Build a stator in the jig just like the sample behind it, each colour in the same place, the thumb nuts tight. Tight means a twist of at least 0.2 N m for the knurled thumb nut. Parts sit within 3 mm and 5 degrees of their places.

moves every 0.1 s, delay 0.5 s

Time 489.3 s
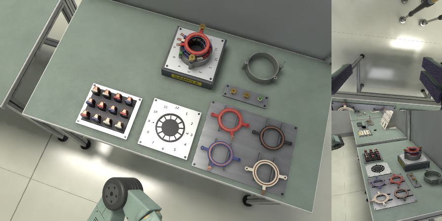C572 R519746191500600500403500523120e467720256

hold
B503500499
B512499498
B524498495
B536497493
B546496491
B555495489
B561494487
B565494487
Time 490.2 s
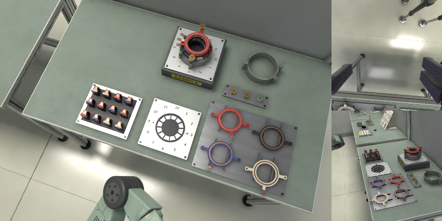C572 R520745193500600500403500523120e468720257

B569494486
B569494486
B567494487
B560494488
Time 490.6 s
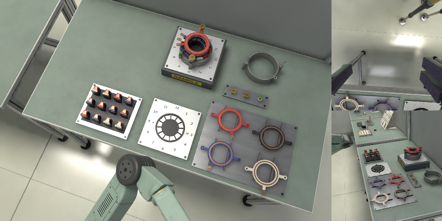C572 R528746209500600500403500526120e477720273

B553495489
B546496490
B536497493
B524498495
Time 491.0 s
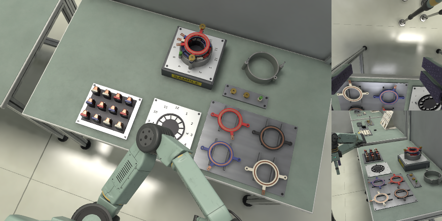C572 R541746231500600500405500530120e492720297

B512499498
hold
hold
hold
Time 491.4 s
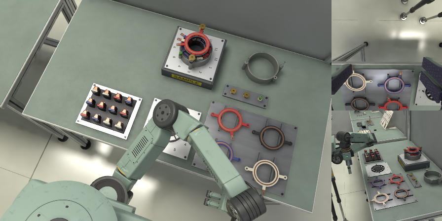C572 R551746248500600500406500533120e504720316

hold
hold
hold
R492501507500496500460
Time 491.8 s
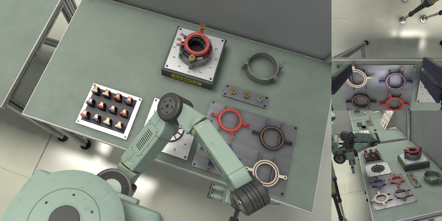C572 R552746251500600500406500533120e508720321

R483503516500492500460
R470504528500486500460
R460506537500482500460
R453507544500478500460
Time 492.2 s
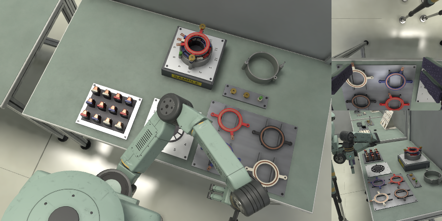C572 R552746251500600500406500533120e508720321

R451507546500477501460
R450507547500476501460
R449508547500476501462
R450508546500477501500
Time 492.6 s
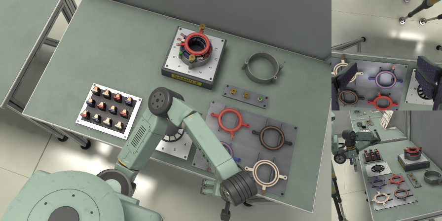C572 R544747259500600500402500519103e500720327

R452507545500477502500e424516507
R451507546500477502500e407502491
R451507546501477501500e396489473
R450507546501476501500e394483456
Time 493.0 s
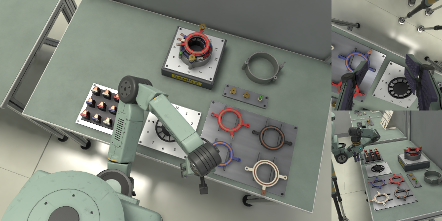C572 R523750278501600500401501486066e474725341

R450507546500476501500e406486446
R450507547500477501500e422491442
R449507548501476501500e436497444
R449507547501476500500e450499447
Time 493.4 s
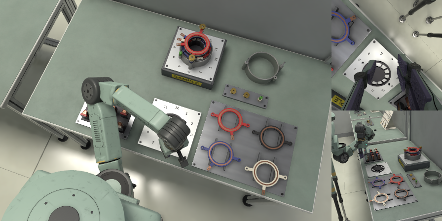C572 R504753297501600499411500455042e441731344

R452507545501477500500e464500455
R456506541501479501500e474494459
R461505537501482501500e483496470
R472504527501487501500e490500483
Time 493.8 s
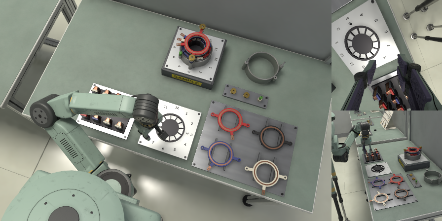C572 R483756316500600499431500428042e401727324

R482503518501491501500
R492501509
hold
R500500501500500500500
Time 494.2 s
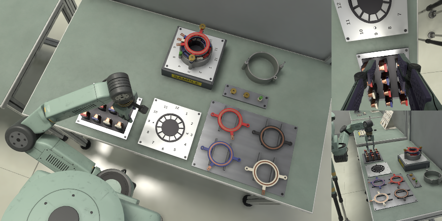C572 R463759334501600499457500410042e384726304

hold
R500501500
R500506500
R499513500
